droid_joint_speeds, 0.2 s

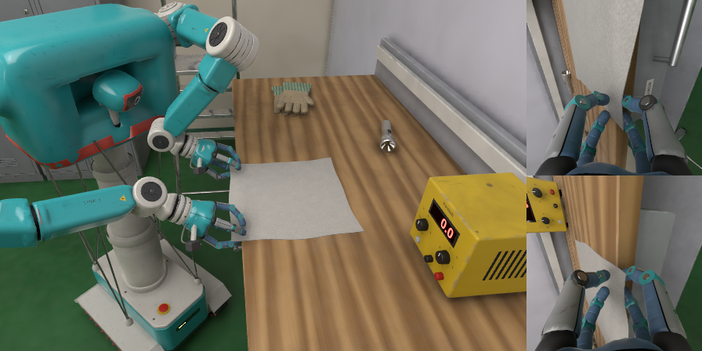R joints 64 37 -80 101 17 -35 -71, 527 0 829, 59 60 -54, -78 23 -59, 23, tips 0 -17 123, 19 0 123, 0 19 123, -19 0 123. L joints 103 9 -122 121 -109 100 48, 351 176 828, 59 60 -55, 23 -77 -59, 21, tips 0 17 123, 18 0 123, 0 -18 123, -18 0 123. Torso joints 402. Camera 935 -406 1413, -51 62 -60, 77 64 0

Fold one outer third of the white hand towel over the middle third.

[0.00, 0.01, 0.00, 0.02, 0.00, -0.02, 0.00, 0.90, 0.000, 0.016, 0.000, -0.023, 0.000, 0.000, 0.000, -0.023, 0.000, 0.023, 0.000, 0.000, 0.02, 0.02, 0.01, 0.03, 0.01, 0.01, 0.01, 0.91, 0.000, -0.026, 0.000, -0.025, 0.000, 0.001, 0.000, 0.027, 0.001, 0.025, 0.000, 0.001, 0.000]
